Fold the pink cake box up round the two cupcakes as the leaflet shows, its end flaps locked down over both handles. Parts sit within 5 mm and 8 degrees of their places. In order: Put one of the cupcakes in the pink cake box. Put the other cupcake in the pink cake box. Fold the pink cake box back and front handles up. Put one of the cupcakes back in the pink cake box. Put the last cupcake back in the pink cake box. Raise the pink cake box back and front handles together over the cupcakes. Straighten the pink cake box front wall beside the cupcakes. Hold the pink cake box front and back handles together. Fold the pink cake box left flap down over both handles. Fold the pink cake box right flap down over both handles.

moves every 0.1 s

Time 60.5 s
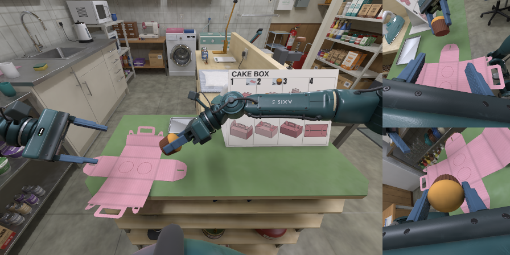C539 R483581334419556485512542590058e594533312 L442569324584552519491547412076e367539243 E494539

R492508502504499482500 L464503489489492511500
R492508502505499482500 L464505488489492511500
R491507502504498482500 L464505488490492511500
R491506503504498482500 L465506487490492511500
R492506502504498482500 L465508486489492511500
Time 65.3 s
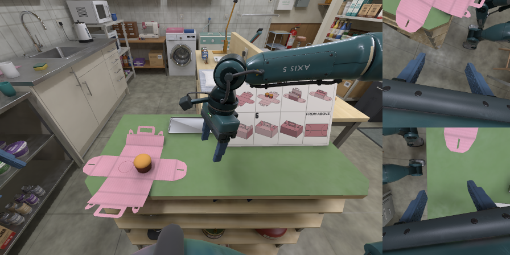C539 R517578328487599494466501594077e593512307 L395581305540591507517500401076e366538224 E494539

R548492493499486502500e545509473 L500500500
R545493493499487502500e539510473
R535494494499490502500e529508477
R523495496499493501500
R512497498
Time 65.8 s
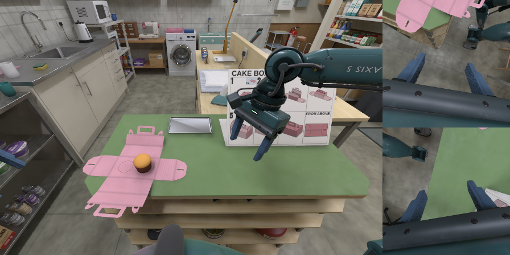C539 R538574325484598490447500585077e612516295 L395581305540591507517500401076e366538224 E494539

hold
R500501500500500500500
hold
E502500
E514502
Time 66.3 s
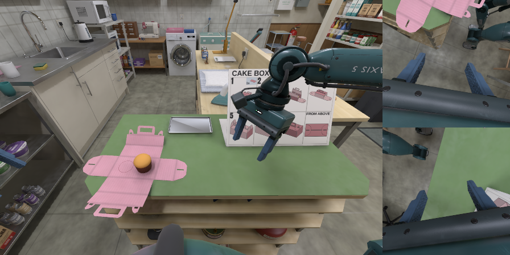C539 R539574325484598490447500585077e613516294 L395581305540591507516500401076e366538225 E494539

E537504
E568507
E599510
E625513
E644516
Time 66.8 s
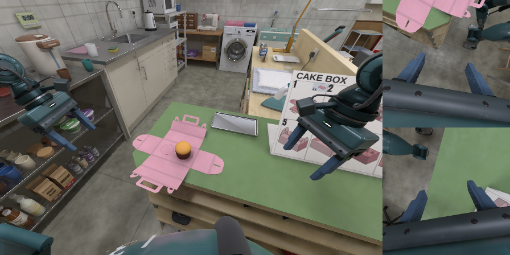C541 R571573304481598496483501599077e628515248 L430580341540591491478500402076e373537277 E516542

E655517
E657517
E650516
E634515
E610512
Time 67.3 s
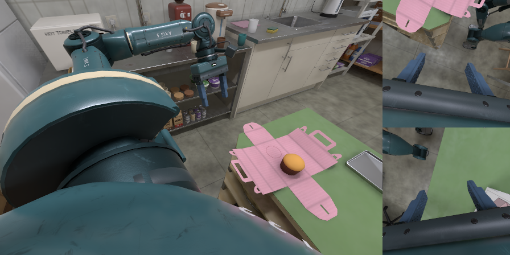C546 R601572231485598511561501579077e598514151 L532579359520591465413500450076e447536358 E563547

E580509
E547505
hold
hold
hold
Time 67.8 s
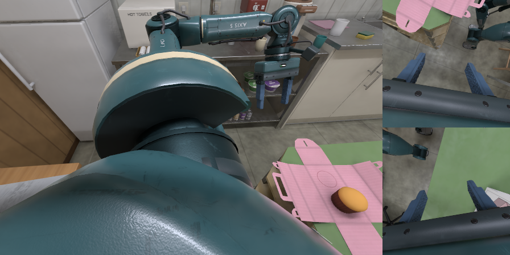C548 R596571204488598515581501559077e571513128 L566578346510591461403500476076e483535368 E580549

hold
hold
hold
L496509499500496502500
L491520497501492503500
L484530496502488505500
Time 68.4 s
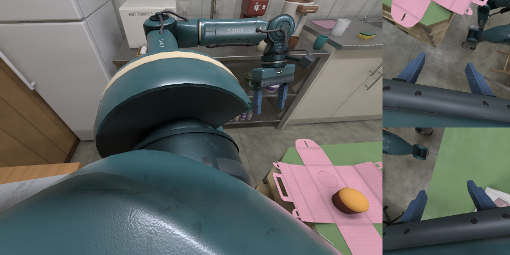C548 R596571203488598515581501559077e571513128 L564584345510592462405497469076e482535368 E580549

L480538495502485506500
Re500499500 L478543494502484507500e480503495
L477545494502483507500
L477545494502483506500
L475546493502483507500
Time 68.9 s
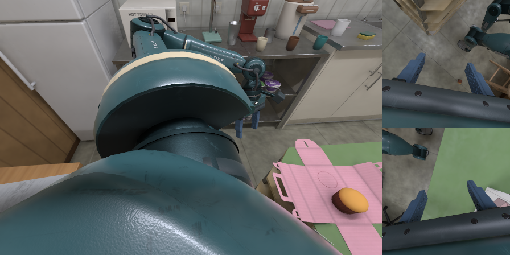C548 R596572203488598515581500559077e571513128 L551609342509595469421487440076e472536366 E580549

L475544494502483507500
L476544495502483507500
L477543494502483507500
L478542492502483507500
L477540492502484507500
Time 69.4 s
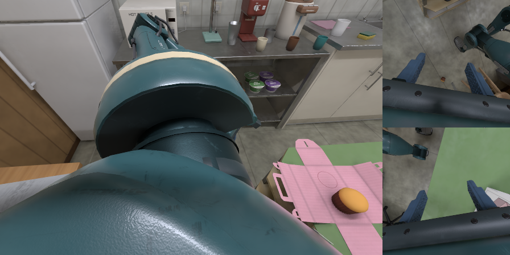C548 R596572203488598515581501559077e571513128 L538633339505597474446481418076e473535366 E580549

L476540492502483507500
L475542492503483507500
L475542493503483507500
L476540494502483506500
L476537494502483506500
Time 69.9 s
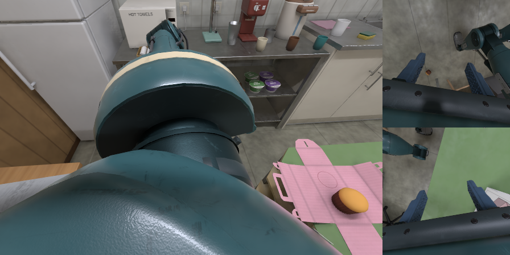C548 R596572203488598515581500559077e571513128 L524656335500598479478480405076e483539368 E580549

L475536494502483507500
L475536494502483507500e520522499
L475536493502483507500
L475535493502482507500
L476534494503482507500
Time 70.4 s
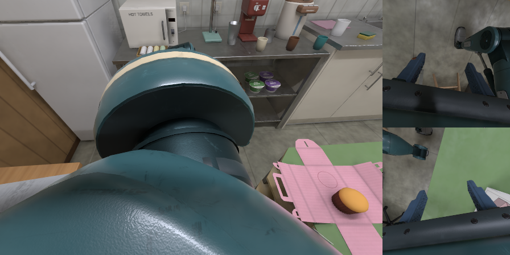C548 R596571203488598515581501559077e571513128 L509676331493598481513482402076e494551368 E580549

L474533493503483507500
L473533492502483507500
L473533492502482507500
L474534493502483507500
L473534493502483507500
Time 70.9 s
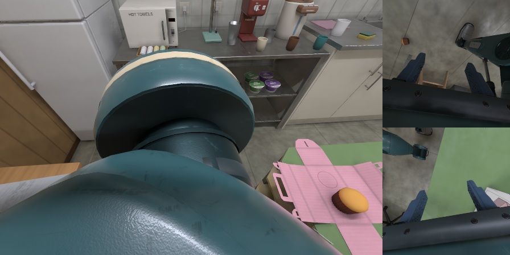C548 R596571203488598515581500559077e571513128 L494695327486597482545490411076e497568362 E580549

L473533493503483507500
L474531493503484507500e500528483
L480526494502487505500
L486519496501491504500
L492510498501495502500
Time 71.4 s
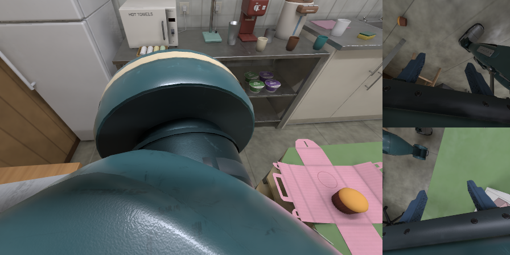C548 R596572203488598515581500559077e571513128 L482709324480596481566498425076e497582354 E580549

hold
hold
hold
hold
B501503505
B502509515
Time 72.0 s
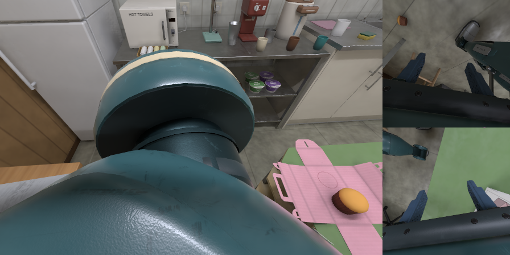C548 R596572204488598515581500559077e571513128 L482709324480596481567499425076e496583354 E580549

B503515526
B504521535
B505526543
B505530550
B505532555
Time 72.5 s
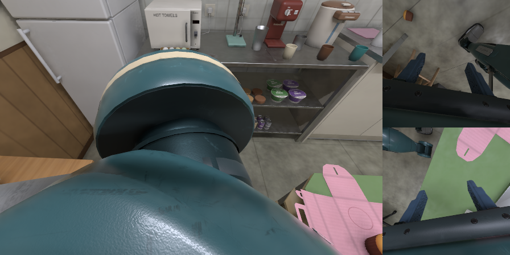C548 R596572204488598515581501559077e570513128 L482709324480596481567499425076e496583353 E580549

B506534558
B506535560
B506534559
B506533557
B505530552
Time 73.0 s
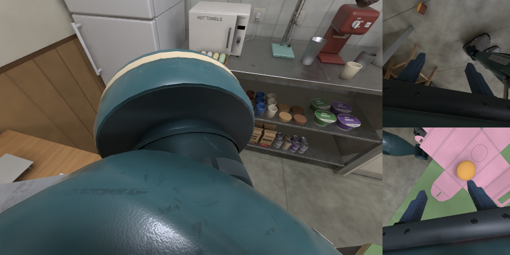C548 R596572203488598515581501559077e571513128 L482709324480596481567499425076e496583353 E580549

B505526545
B504522537
B503517529
B502511519
B502505509
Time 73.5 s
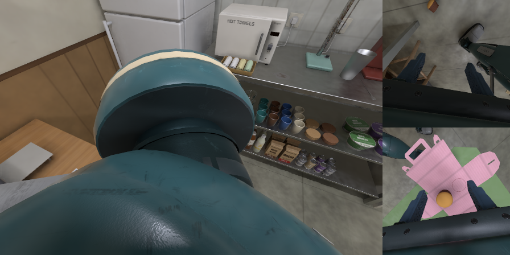C548 R596571203488598515581501559077e571513127 L482709323480596481567499425076e496583353 E580549

B503503508
B508506517
B516512532
B523518546
B527523557
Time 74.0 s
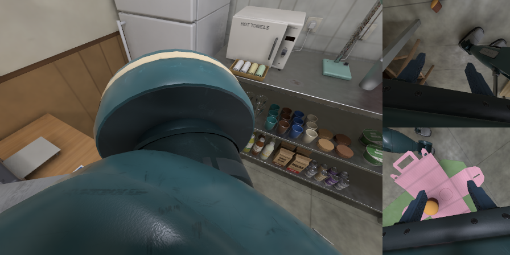C548 R596572204489598515581500559077e571514128 L482709324480596481567499425076e496583353 E580549

B530526565
B532527569
B533528571
B532527569
B530525564
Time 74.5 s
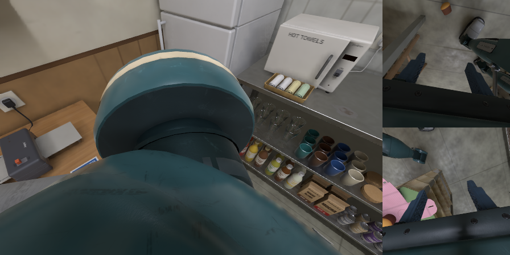C548 R596572203488598515581501559077e570513128 L482709324480596481567499425076e496583353 E580549

B526522556
B521518546
B516512533
B509506518
B504502508
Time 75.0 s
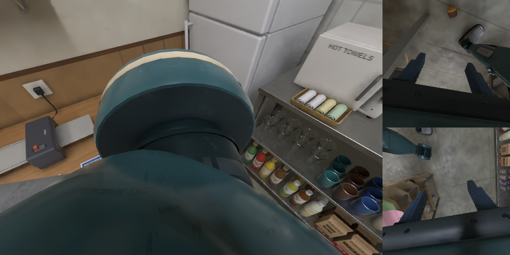C548 R596572203488598515581501559077e570513128 L482709323480596481567499425076e496583353 E580549

B507499512
B516499526
B525499542
B533499554
B539499563
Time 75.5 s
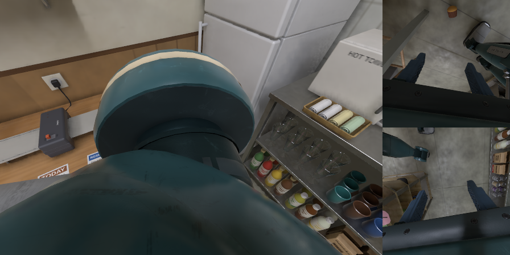C548 R596572204489598515581500559077e571513128 L482709324481596481567499425076e496583353 E580549

R501500500 B542499568
B543499570
B542499569
B539500565
B535500558
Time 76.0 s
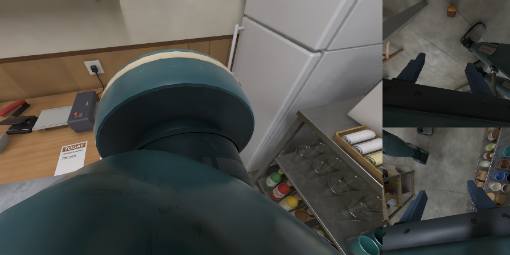C548 R596572204488598515581501559077e571513128 L482709324480596481567499425076e496583353 E580549

B528499546
B520499533
B510499518
hold
hold
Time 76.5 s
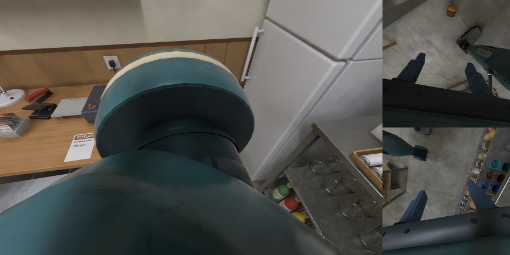C548 R596572203488598515581501559077e571513128 L482709323480596481567499425076e496583353 E580549

hold
hold
hold
hold
hold
R500502500 L500501500
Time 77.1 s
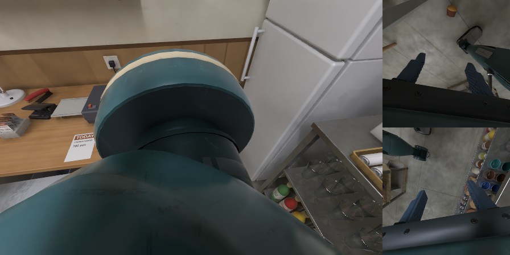C548 R596572203488598515581500559077e571513128 L482709324480596481567499425076e496583353 E580549

R500504500e500504500 L500504500e500504500
R500508500e500508500 L500508500e500508500
R500511500e500511500 L500511500e500511501
R500513500e500514500 L500514500e500514501
R500516500e500517500 L500517500e500517501
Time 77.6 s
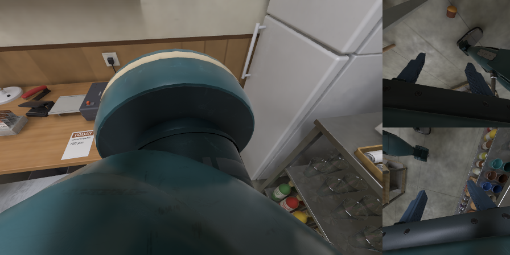C548 R596572203488598515581501559077e571512128 L482709324480596481567499425076e496582353 E580549

R500519500e500520500 L500519500e500519500
R500523500e501521500 L500522500e500522499
R500525500e501522500 L500525500e501524497
R500525500e501522500 L501525500e502524497
R500521500e500521500 L500521500e501521499
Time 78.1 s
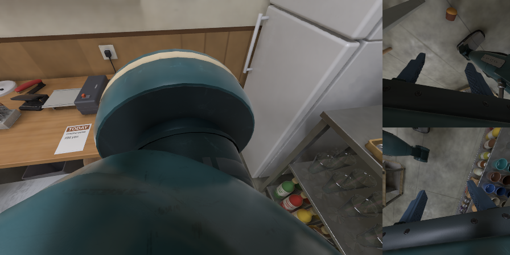C548 R596573203488598515581501559077e571513128 L482711324480596481566499425076e497583352 E580549

R500519500e500520500 L500519500e500519501
R500520500e500520500 L500520500e500520500
R500521500e500520500 L500521500e500521499
R500519500e500519500 L500519500e499519500
R500518500e500519500 L500518500e499518501
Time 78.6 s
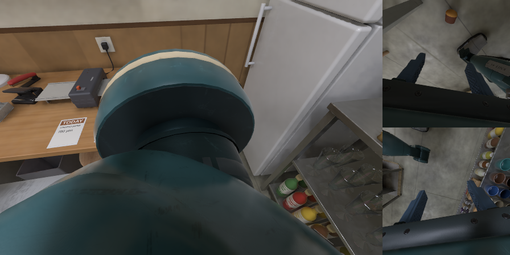C548 R596573204488598515581501559077e571513128 L482711324480596481566499425076e497583352 E580549

R500519500e500519500 L500519501e500519500
R500520500e500519500 L500520500e500520500
R500519500e500520500 L500519500e500520501
R500520500e500521500 L500520500e500520500
R500520500e500520500 L500520500e500520500
